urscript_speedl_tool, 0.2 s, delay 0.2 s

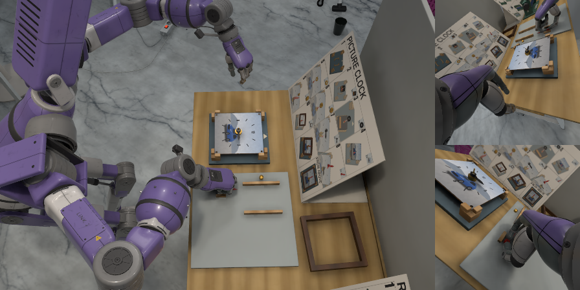R -27 1037 452, 0 100 0, 98 0 18, 2, tips 18 34 106, 19 58 108, 6 43 68, -10 40 60. L 32 966 820, 0 100 0, -64 1 77, 16, tips 15 -25 125, 15 -68 125, 6 -43 74, -10 -41 66. Base. Camera 1043, -3 86 50, 100 4 0

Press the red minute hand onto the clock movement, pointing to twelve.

speedl(in_tool([0.002, 0.001, -0.040, 0.00, 0.00, 0.00]), a=5) # right
rq_move(254) # right
set_thumb([-0.002, 0.005, -0.001]) # right
set_index([0.001, -0.006, -0.004]) # right
set_middle([0.000, 0.003, -0.007]) # right
set_ring([0.000, 0.003, -0.005]) # right
speedl(in_tool([0.000, 0.000, 0.000, 0.00, 0.00, 0.00]), a=5) # left
rq_move(214) # left
set_thumb([0.000, 0.000, 0.000]) # left
set_index([0.000, 0.000, 0.000]) # left
set_middle([0.000, 0.000, 0.000]) # left
set_ring([0.000, 0.000, 0.000]) # left
set_base([0.000, 0.000, 0.00])
